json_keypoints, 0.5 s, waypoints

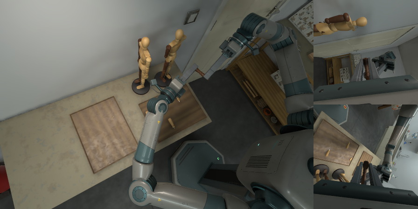R 546 -90 435, 1 72 -69, -8 69 72, 23. L 615 -75 434, 2 -100 4, -5 4 100, 18. Base. Camera 530 405 1028, 14 -35 -93, -73 -66 14
{"right": {"points": [545.0, -176.3, 518.4, 547.3, -104.7, 419.7, 543.9, -74.8, 450.8]}, "left": {"points": [613.0, 45.2, 429.2, 614.5, -73.9, 452.8, 616.2, -75.4, 414.7]}, "base": [0.0, 0.0, 0.000]}

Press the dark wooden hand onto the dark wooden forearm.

{"right": {"points": [543.5, -176.4, 518.5, 546.9, -109.5, 414.8, 543.2, -70.0, 456.1]}, "left": {"points": [613.5, 44.5, 429.2, 615.7, -75.1, 443.4, 616.5, -75.7, 423.5]}, "base": [-0.1, -0.4, 0.000]}
